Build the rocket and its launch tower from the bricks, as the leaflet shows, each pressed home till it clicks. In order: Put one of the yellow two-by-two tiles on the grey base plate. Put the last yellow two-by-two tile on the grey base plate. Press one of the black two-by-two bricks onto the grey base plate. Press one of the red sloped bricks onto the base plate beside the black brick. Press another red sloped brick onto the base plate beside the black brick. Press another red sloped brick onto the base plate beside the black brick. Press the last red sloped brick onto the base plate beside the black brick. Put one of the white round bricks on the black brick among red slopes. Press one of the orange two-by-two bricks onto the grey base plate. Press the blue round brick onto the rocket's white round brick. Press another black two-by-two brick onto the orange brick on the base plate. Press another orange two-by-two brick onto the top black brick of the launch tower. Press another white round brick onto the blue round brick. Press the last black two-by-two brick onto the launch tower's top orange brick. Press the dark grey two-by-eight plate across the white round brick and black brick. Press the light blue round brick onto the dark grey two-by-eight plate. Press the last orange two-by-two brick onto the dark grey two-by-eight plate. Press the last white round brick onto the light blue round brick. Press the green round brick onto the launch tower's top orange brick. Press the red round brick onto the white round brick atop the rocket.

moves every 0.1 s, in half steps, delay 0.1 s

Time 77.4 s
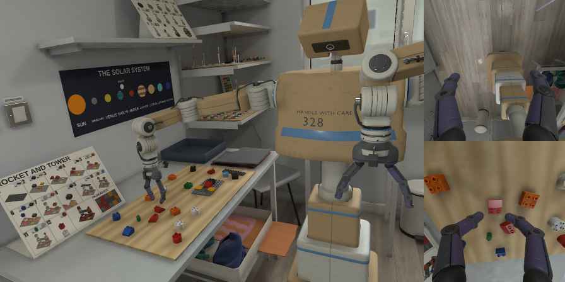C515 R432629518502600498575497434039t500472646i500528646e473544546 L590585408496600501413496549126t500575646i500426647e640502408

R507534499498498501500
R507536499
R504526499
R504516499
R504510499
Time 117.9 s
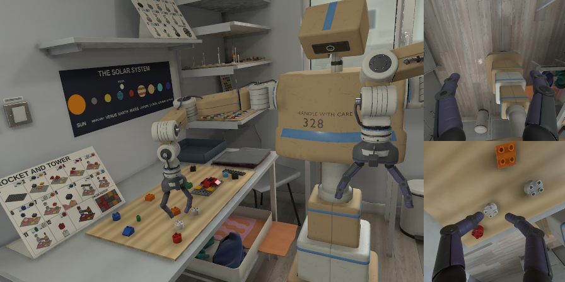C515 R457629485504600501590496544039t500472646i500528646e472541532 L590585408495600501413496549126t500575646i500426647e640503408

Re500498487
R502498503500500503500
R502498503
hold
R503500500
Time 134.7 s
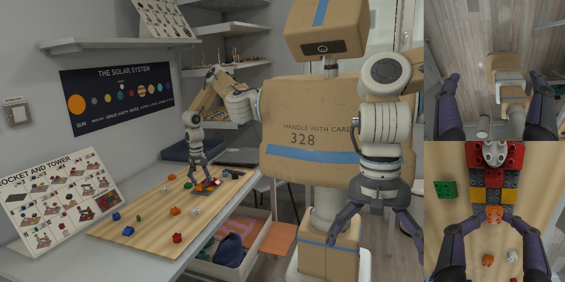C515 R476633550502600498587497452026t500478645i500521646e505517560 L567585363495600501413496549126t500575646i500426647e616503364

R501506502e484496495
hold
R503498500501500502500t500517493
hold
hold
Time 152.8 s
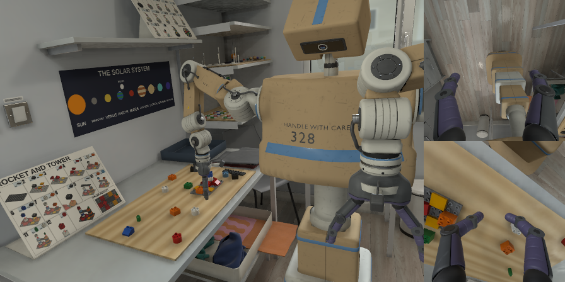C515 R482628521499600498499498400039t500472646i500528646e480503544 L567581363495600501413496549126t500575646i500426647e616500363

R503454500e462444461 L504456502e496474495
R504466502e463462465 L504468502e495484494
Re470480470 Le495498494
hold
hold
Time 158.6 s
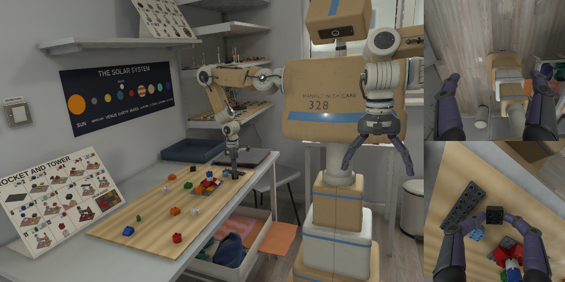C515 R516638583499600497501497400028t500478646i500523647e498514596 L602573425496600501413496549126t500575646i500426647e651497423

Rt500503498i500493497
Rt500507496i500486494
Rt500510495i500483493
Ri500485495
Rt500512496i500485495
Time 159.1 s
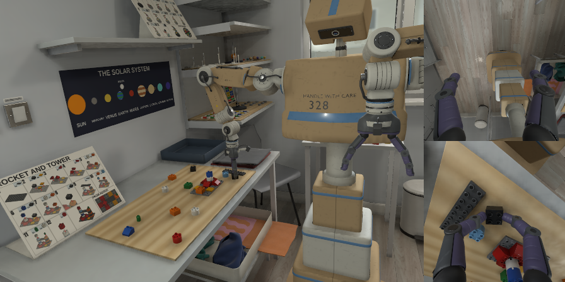C515 R516638583499600497501497400026t500478646i500521646e498514596 L602573425496600501413496549126t500575646i500426647e651497423

hold
Ri500484495
R503494500
R503476500
R503454500500498500500
R502422499500486500500
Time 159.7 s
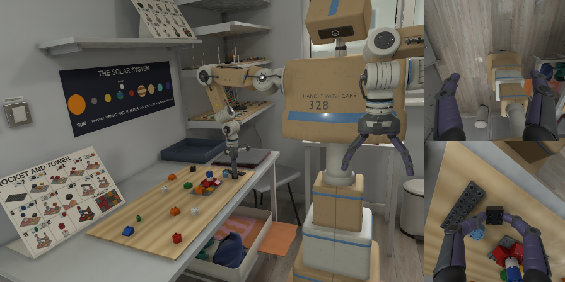C515 R516635583499600497502497400026t500479646i500521646e499509597 L601573425496600501413496549126t500575646i500426647e651497423

R494404495500472500500
R465416471500458500500
R436442446499448498500
R415472432499444498500
R407490428500442500500
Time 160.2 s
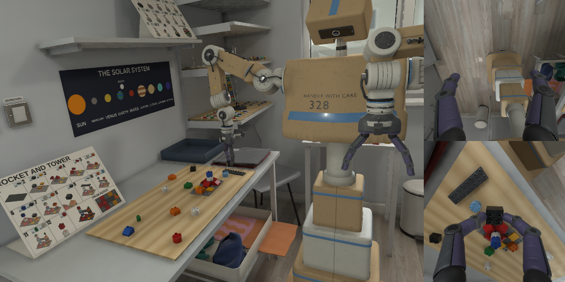C515 R510617578500600497528497404026t500479646i500521646e505492595 L602573425495600501413496549126t500575646i500426647e651497423

R407498425500440500500
R410500426498440501500
R413500426500444503500
R413504426500446503500
R434526445500458500500
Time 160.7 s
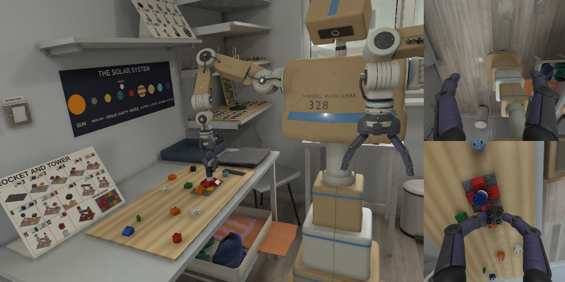C515 R486617559502600497573497431026t500479646i500521646e497500589 L602573425495600501413496549126t500575646i500426647e651497423

R455546461500468500500
R481546482500482503500
R495534494500492503500
R503516500
hold
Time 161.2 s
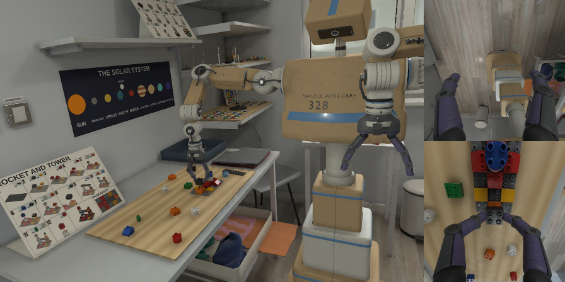C515 R475627551503600498587496451026t500479646i500521646e491516586 L602573425495600501413496549126t500575646i500426647e651497423

R503498500500500503500
hold
hold
R502502503t500513496i500481493
R501508502t500517494i500475490
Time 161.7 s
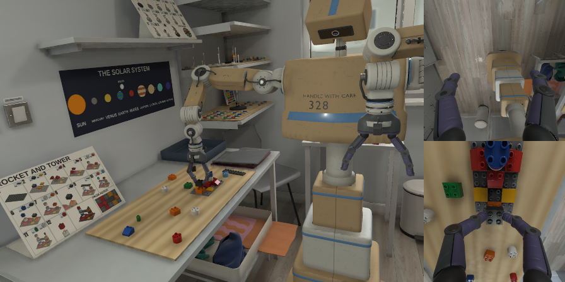C515 R475627550502600498587497451026t500479646i500521646e491516586 L602573425496600501413496549126t500575646i500426647e651497423

R503510500
R503506500i500474489
hold
hold
hold
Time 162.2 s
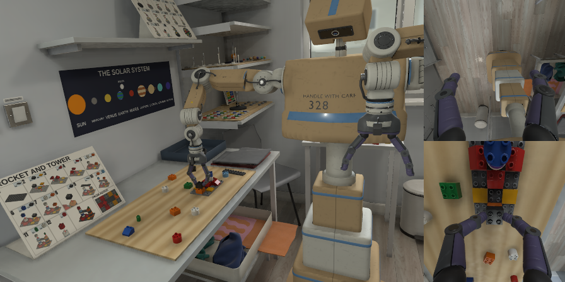C515 R475630550502600498587497451026t500479646i500521646e490518585 L602573425496600501413496549126t500575646i500426647e651497423

R501496502
R500498500
R500500500
R503502500
R503502500501500502500
R504504502
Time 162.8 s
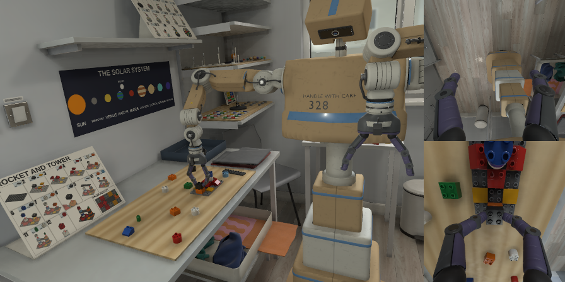C515 R475630550502600498587497451026t500479646i500521646e490519585 L602573425496600501413496549126t500575646i500426647e651497423

R502506503
R502510503
R502512503
R503512500
hold
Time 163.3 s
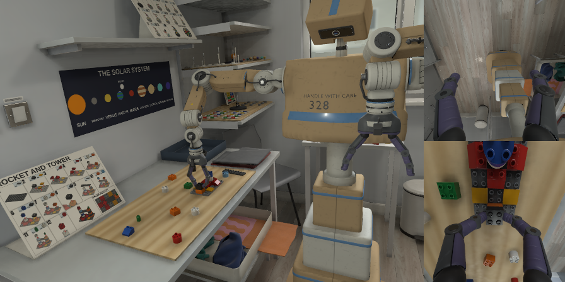C515 R475632550502600498587498451025t500479645i500521646e490521585 L602573425495600501413496549126t500575646i500426647e651497423

hold
R504502502
R504498502
R504498502
hold
R504498502
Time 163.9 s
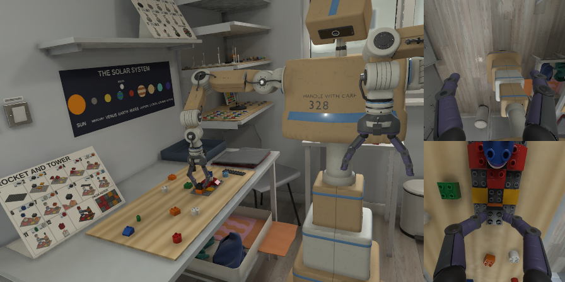C515 R475631550502600498587498451025t500479646i500521646e490520585 L601573425496600501413496549126t500575646i500426647e651497423

hold
Rt500513495i500481493
Rt500505499i500493499
Rt500499500i500501500
Rt500497500i500503500
Rt500496500i500504500
hold
Rt500498500
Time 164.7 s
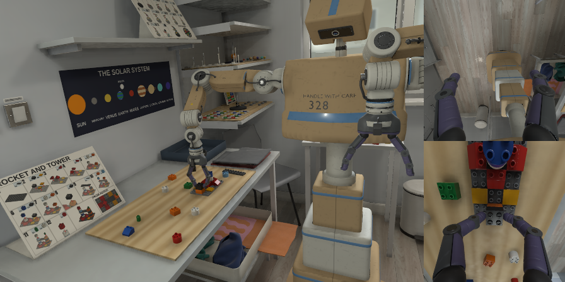C515 R475632550502600499587498451033t500475646i500525646e490520585 L601573425496600501413496549126t500575646i500426647e651497423

Rt500498500
Ri500501500
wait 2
R497484492t500499500i500501500
R488472481500502500500
R471474452500508500500i500501500
R454484427500516500500
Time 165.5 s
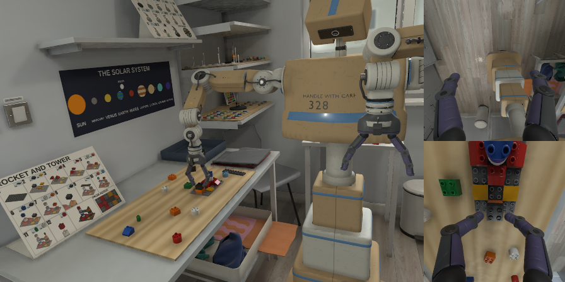C515 R473629548502600499587498450039t500472646i500527646e490523584 L602573425495600501413496549126t500575646i500426647e651497423

R446492413500526500500
R446498408500530500500e487602414
R449500405500530500500e482562388
R447496402501528502500e481530371
R454496414501524502500e487508379
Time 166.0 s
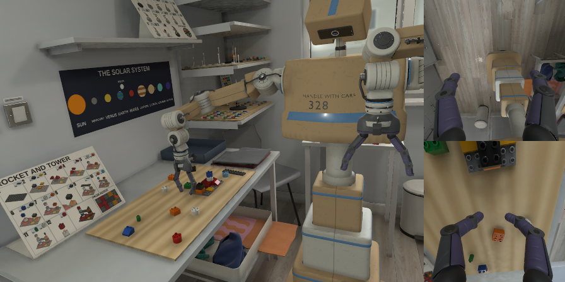C515 R460628527503600497575496434039t500472646i500527646e487542569 L601573425496600501413496549126t500575646i500426647e651497423

R459498431502518503500e496494390
R469500453501510504500
R481502472
R493502488
hold
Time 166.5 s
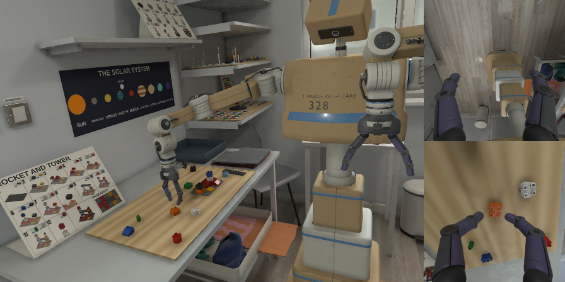C515 R450629510502600497565497424039t500472646i500527646e486543545 L602573425495600501413496549126t500575646i500426647e651497423

R503496500
hold
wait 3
R505494504
hold
hold
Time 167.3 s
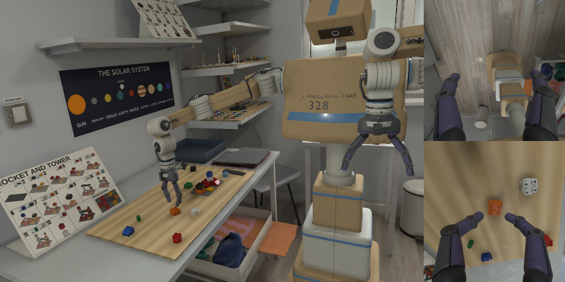C515 R449629510501600497565497424039t500472646i500527646e486543545 L602573425496600501413496549126t500575646i500426647e651497423

hold
R508516501500502500500
R510534500500504500500
R508536501500504500500
R504526502
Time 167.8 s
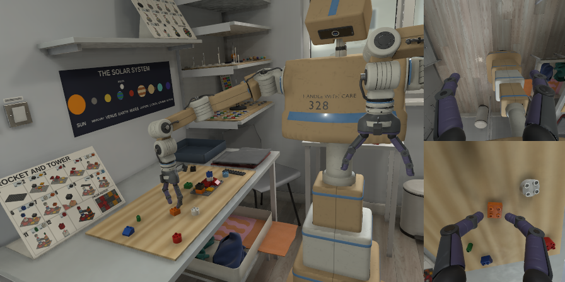C515 R450633510501600498564497423039t500472646i500527646e486545544 L602573425495600501413496549126t500575646i500426647e651497423

R502516503
R504508502
R506502501
hold
hold
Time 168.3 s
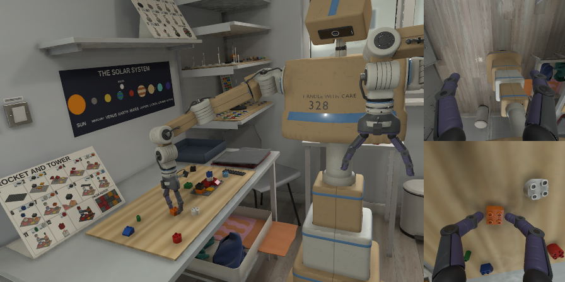C515 R450638510502600498563497423039t500472646i500527646e487547542 L602573425495600501413496549126t500575646i500426647e651497423

Rt500506500i500495500
Rt500512500i500489500
Rt500512500i500489500
Rt500505500i500495500
Rt500503498i500493497
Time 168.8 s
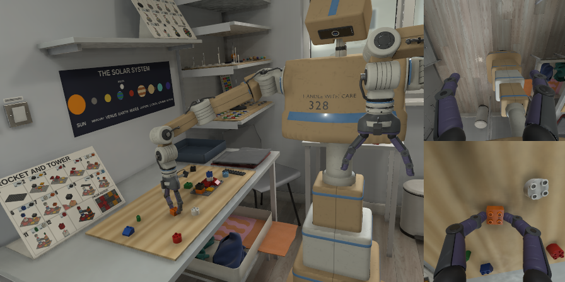C515 R450638510501600498563497423028t500479647i500523648e487547542 L602573425495600501413496549126t500575646i500426647e651497423

Rt500507496i500487495
Rt500511495i500483493
hold
Rt500512496
Ri500484495
hold
R505492504
R509478508
R515462519
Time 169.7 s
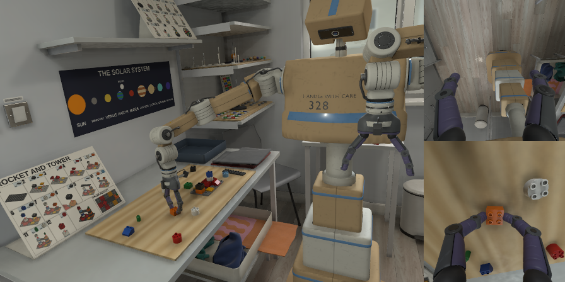C515 R450637510501600497564497423026t500479646i500522646e487546544 L602573425496600501413496549126t500575646i500426647e651497423

R530454545500492500500e488474580
R547456575500482500500e490462611
R562462596500474500500
R567468603499470498500
R567470603500468497500
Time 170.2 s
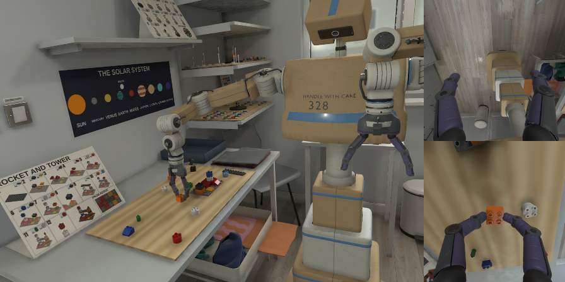C515 R458628523500600498571498430026t500479646i500522646e485539565 L602573425496600501413496549126t500575646i500426647e651497423

R565472597500468497500
R557476587500472497500
R547480575499478498500
R534490554499488498500
R523498533
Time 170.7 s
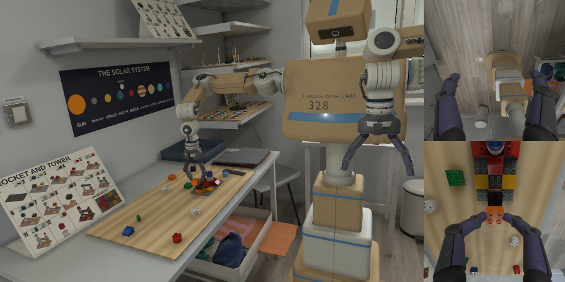C515 R473623546501600498586498450026t500479646i500522646e492522588 L602573425496600501413496549126t500575646i500426647e651497423

R512502516
R506498505500500497500
R503496500
hold
hold
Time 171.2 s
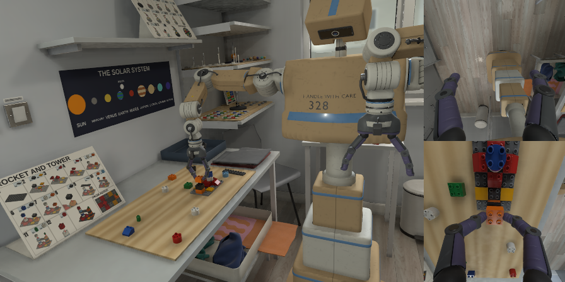C515 R476623551503600498587497451026t500479646i500522646e493519590 L601573425496600501413496549126t500575646i500426647e651497423

hold
R500498500
hold
R500498500
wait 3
R503502500500500503500t500516494i500476491
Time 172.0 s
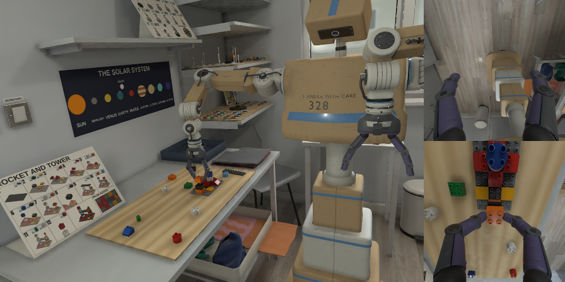C515 R475623550503600498587497451026t500479646i500522646e493519590 L602573425496600501413496549126t500575646i500426647e651497423

R501508502t500517494i500475490
R501508502t500517493i500474489
R503504500
hold
R503498500
